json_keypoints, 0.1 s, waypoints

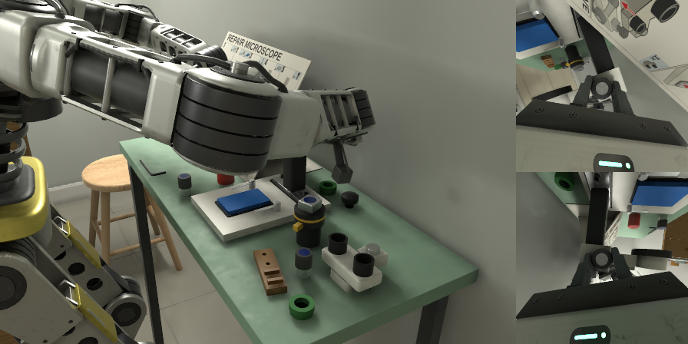R 465 -138 160, 9 87 -49, -95 -8 -31, 35. L 459 -54 158, 34 -84 -42, 84 7 53, 35. Base. Camera 78 -847 484, 36 82 -44, 92 -40 -1
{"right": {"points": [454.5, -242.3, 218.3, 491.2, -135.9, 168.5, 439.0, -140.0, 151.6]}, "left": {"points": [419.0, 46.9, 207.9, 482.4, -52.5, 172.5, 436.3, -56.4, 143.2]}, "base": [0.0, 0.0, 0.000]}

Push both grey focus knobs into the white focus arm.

{"right": {"points": [454.4, -241.7, 217.1, 497.7, -133.9, 170.9, 431.4, -139.3, 149.2]}, "left": {"points": [419.0, 45.6, 209.2, 488.6, -52.9, 176.4, 429.7, -57.4, 139.3]}, "base": [-0.1, -0.1, 0.000]}
